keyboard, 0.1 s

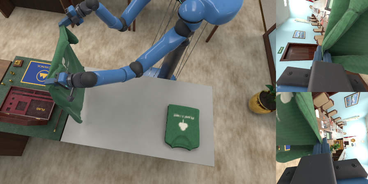R -420 745 730, -85 37 -37, -40 -92 0, 6. L -416 745 353, -96 27 4, 27 96 1, 7. Base. Camera 1396, 4 92 38, 100 -4 0

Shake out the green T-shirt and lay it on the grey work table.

R> d1 f3 s7 e1 x6 L> a6 f3 s7 e1 j1 x1
